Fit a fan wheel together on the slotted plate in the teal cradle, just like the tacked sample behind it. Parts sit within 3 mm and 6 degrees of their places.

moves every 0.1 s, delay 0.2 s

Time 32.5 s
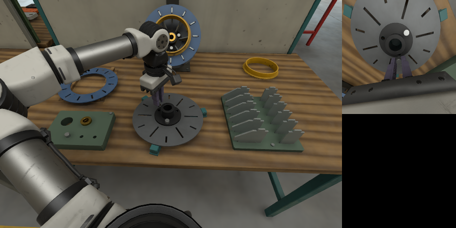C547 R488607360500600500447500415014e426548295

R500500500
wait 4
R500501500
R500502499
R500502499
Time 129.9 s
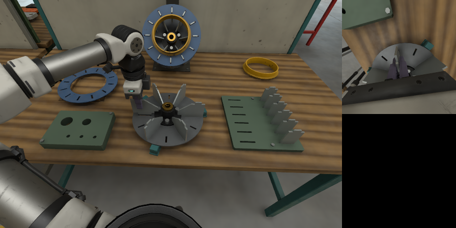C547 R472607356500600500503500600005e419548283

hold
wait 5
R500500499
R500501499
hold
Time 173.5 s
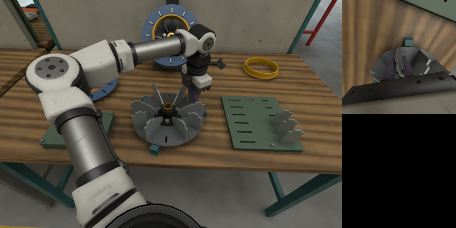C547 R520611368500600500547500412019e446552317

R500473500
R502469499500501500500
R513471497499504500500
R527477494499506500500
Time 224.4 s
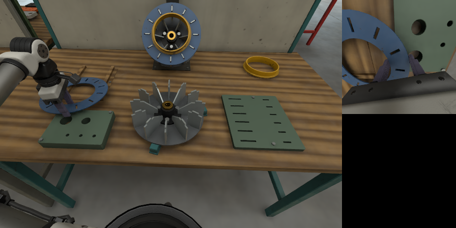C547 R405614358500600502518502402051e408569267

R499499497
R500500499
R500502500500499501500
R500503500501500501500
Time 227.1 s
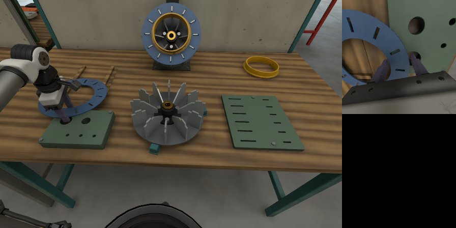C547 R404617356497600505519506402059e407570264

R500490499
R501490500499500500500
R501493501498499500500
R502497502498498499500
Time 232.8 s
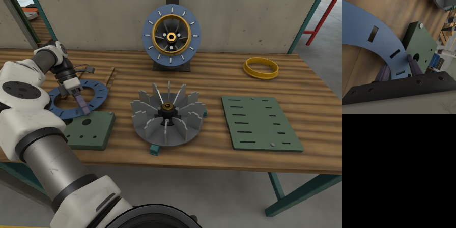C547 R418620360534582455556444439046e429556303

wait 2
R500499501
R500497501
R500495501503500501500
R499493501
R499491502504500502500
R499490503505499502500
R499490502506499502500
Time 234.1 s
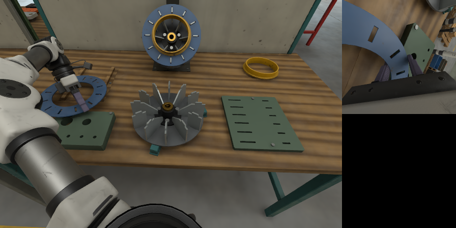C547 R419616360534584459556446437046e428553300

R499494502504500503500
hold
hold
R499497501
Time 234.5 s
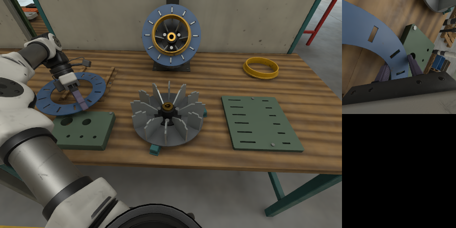C547 R418614360534586462556449435046e427551298

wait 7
R498496502
hold
hold
hold
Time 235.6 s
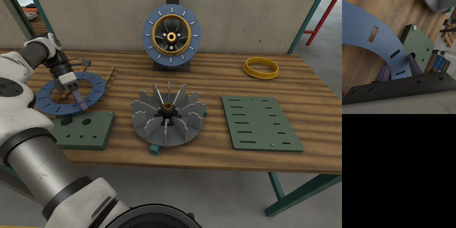C547 R418614360534586462556449435046e427550298

R499493501
R499489501
R499484501
R499482501
R499480501
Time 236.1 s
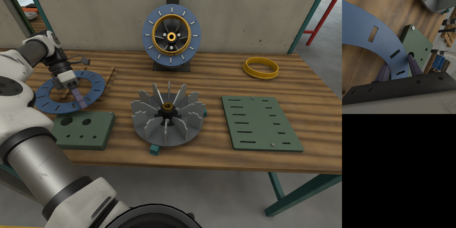C547 R418612360534586462556449435046e428550298

R500477501
R503474501
R506472499
R512472497
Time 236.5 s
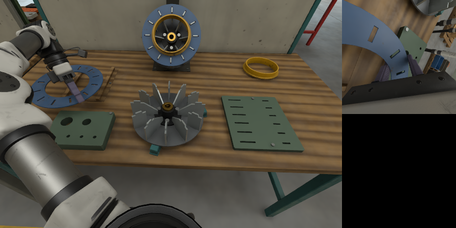C547 R419602360534586462557449435046e429546297

R518473496
R525476494e498484487
R530480492
R535484491502500501500e494488484
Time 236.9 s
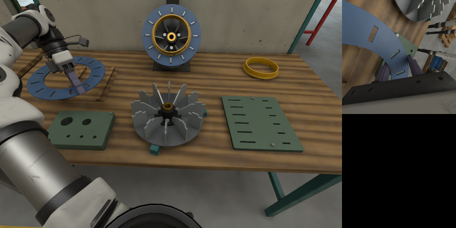C547 R425593359533586462557449435046e430540295

R538488491e491494485
R539492490e489500486
R539495490e489504488
R540496490e489508491
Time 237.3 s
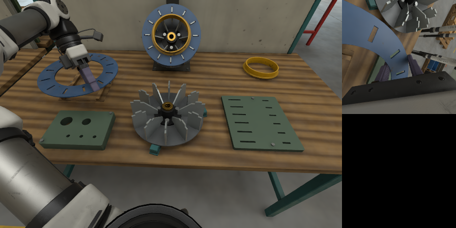C547 R440588355534586461557449436046e427536288

R540497490
R539498490502499501500
R539497490e496506499
R539497490
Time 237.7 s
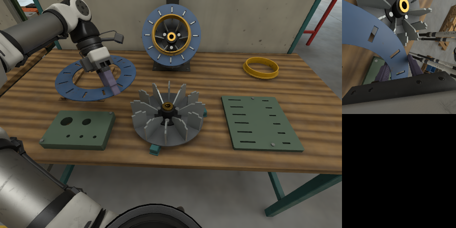C547 R458588350534586461557449436046e423539284

R539498491e497508504
R540498491
R540499490
R539498490
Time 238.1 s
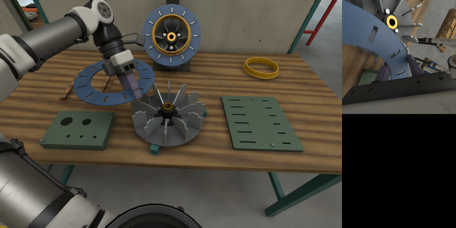C547 R475588346535586462557448437046e422543284

R539497490e503506510
R539497490
R539498490502500501500
R537497490e506504513
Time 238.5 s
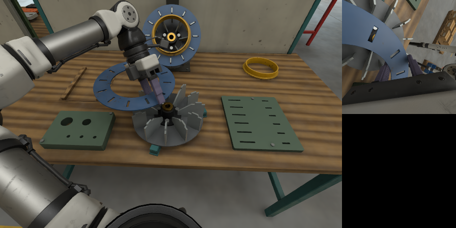C547 R492588341534586462558449436046e423544287

R535497491e505513517
R532498492
R528500492502500501500
R521505494
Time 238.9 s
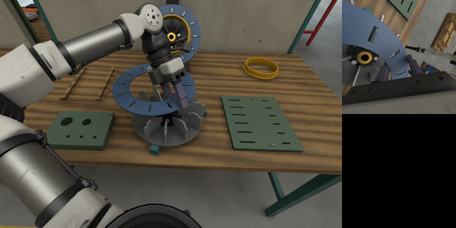C547 R508588337535585462558448437046e425548293

R514512496e504501506
R507515499e502503504
R502515500e500502501
R499513501e499501500
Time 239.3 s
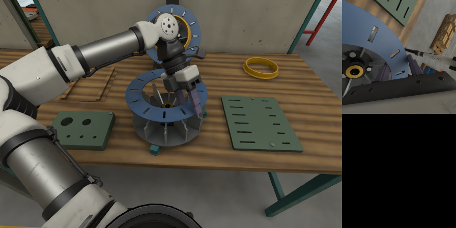C547 R516593334536585461557447437046e427550298

R498511501e499500499
R498509501e500498499
R499506501e501497499
Re501495499
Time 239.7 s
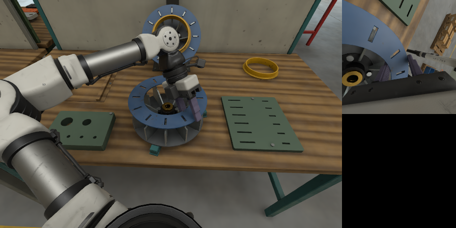C547 R516599334536585461557447437046e426553299

Re501494499
Re501494499
Re501494499
Re501494499
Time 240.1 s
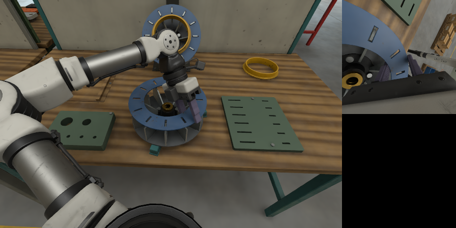C547 R516601335536585461557447437046e426554299

Re501494498
Re501494498
Re501494499
Re501494499
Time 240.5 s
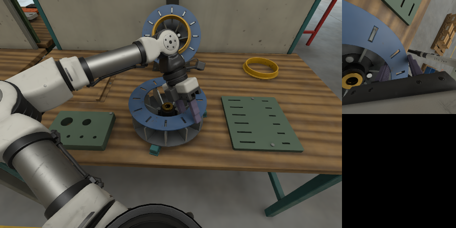C547 R516601334536585461557447437046e426554299

Re501494499
Re501494498
Re501494498
Re501494499
Re501494499
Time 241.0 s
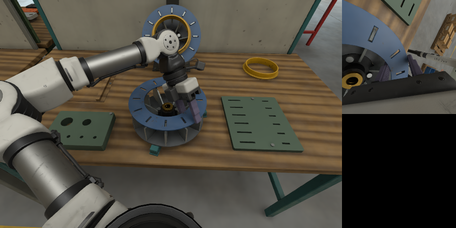C547 R516601334536585461557447437046e426554299

R499498500e501494499
R499500500502500503500e501494498
R499500500e501493498
R499500500503499503500e501494499
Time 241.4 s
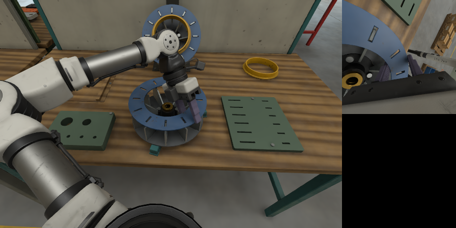C547 R516601334536585461557447437046e426554299

R499499500e501494498
Re501494499
Re502494499
Re502493500
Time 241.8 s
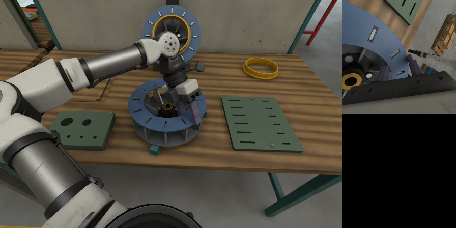C547 R516602334536585462558448438046e426554298

Re502494500
Re502494499
Re502495499
Re502494499
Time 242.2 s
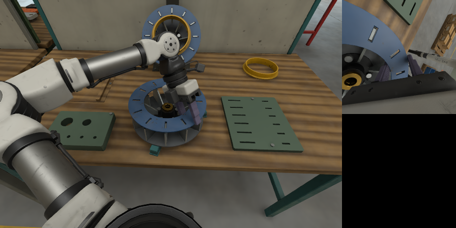C547 R516602334535585462558448438046e426554298

Re502493499
Re502494500
Re502494500
Re502494499
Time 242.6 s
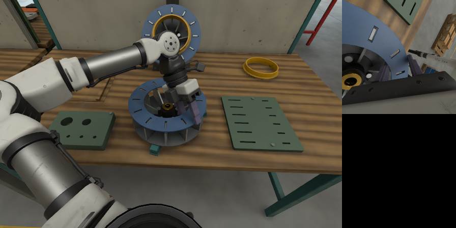C547 R516602334535585462558448438046e426554298

Re502494499
Re502494499
Re502494500
R499497501502500503500e502494500
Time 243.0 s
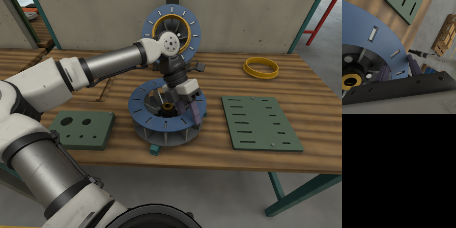C547 R516602334535585462558448438046e426554298

Re502493500
R499498500502501503500e502493500
Re502494499
Re501494499
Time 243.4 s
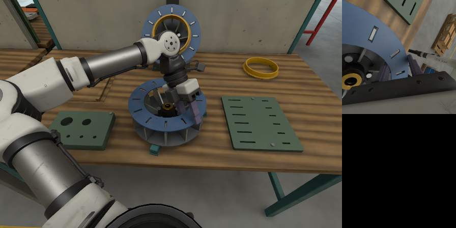C547 R516602334535585461558448438046e426554299

Re501494498
Re501494498
Re501495498
Re500493499
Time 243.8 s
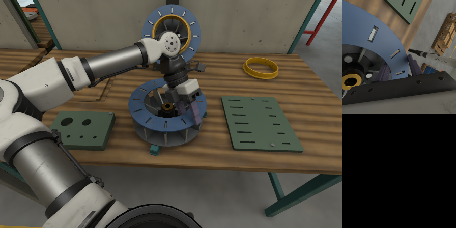C547 R516602334534585461558448437046e427554299

R499497501e500494499
Re501494499
Re501495498
Re501494498
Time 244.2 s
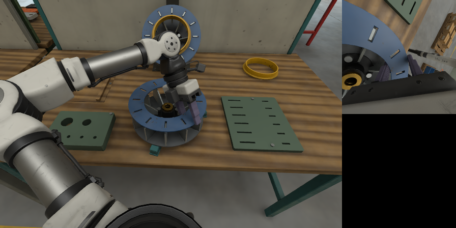C547 R516602334535585461558448437046e427554299

Re501494498
Re501493498
Re501494499
Re500494499
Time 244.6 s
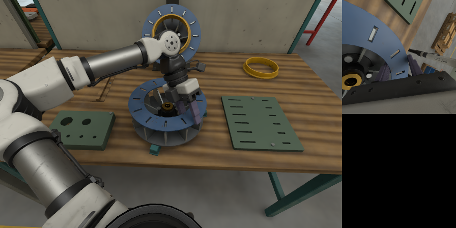C547 R516602334534585461558448437046e427554299

Re501494499
Re501494498
R499498501e501495498
Re500494498
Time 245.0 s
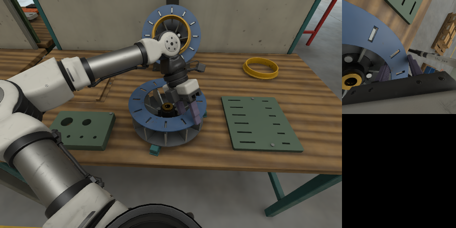C547 R516602334534585461558448437046e427554299

Re500494498
Re500494498
Re500494498
R499498501503500502500e500494498
Re500494498
Re500495498
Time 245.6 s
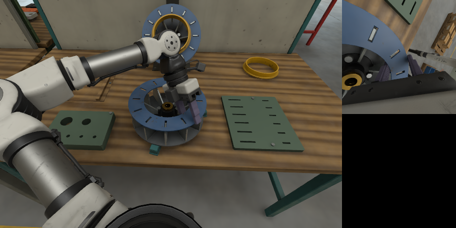C547 R516602334535585461558448437046e427554299

Re501495499
Re501494499
Re501494499
Re501494498
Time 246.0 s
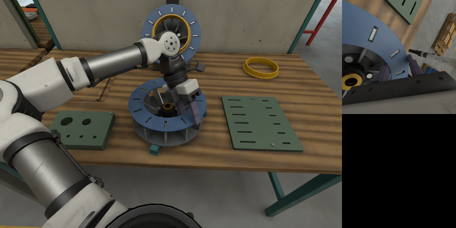C547 R516602334535585461558448437046e426554299

Re501494498
Re501494498
Re500494499
Re500494499
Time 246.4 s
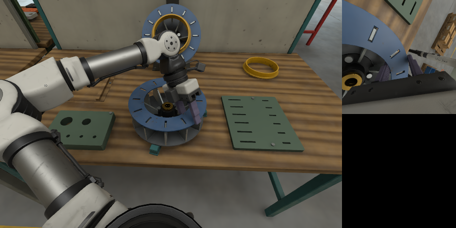C547 R516602334535585461558448437046e427554299

Re501494499
Re501494498
Re501494498
Re501494498
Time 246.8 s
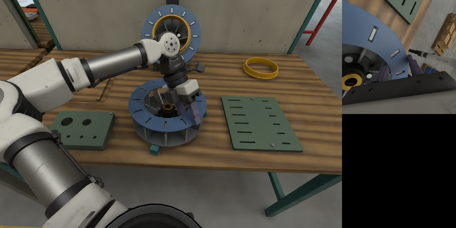C547 R516602334535585461558448437046e426554299

Re501494498
Re501494499
Re500494499
Re501494499
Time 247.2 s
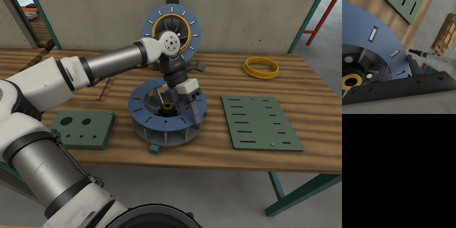C547 R516602334535585461558448437046e427554299

Re501494498
R500498500e501494498
Re500494498
Re500494498
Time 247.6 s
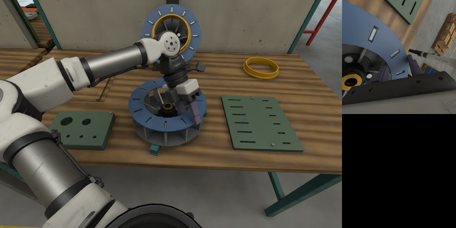C547 R516602334535585461558448437046e427554299

R499498501503499502500e500494498
Re500494498
Re500494498
Re501494499
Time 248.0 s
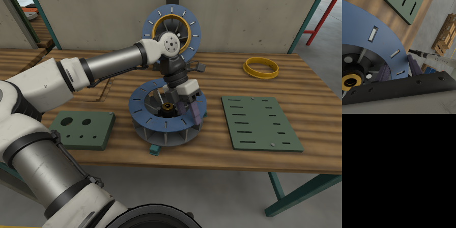C547 R516602334535585462558448438046e426554299

Re501494499
Re501494499
Re501494499
Re501494499
Re501494498
Re501494498
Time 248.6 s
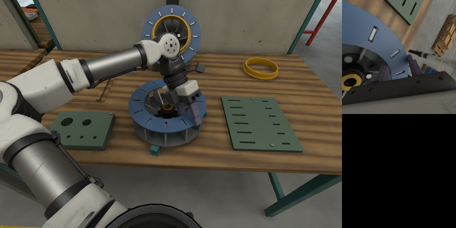C547 R516603334535585462558448438046e426555299

Re501494499
Re501494499
Re501494499
Re501494498
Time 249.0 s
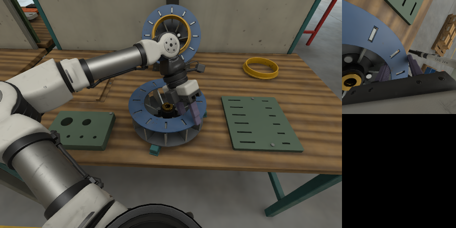C547 R516603334535585462558448438046e426555298

Re501494498
Re501494499
Re501494499
Re501494499
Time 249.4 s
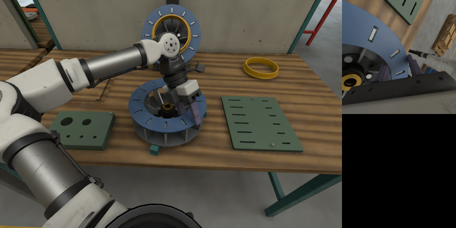C547 R516602334535585462558448438046e426554298

Re501494499
Re501494499
Re501494498
Re501494498
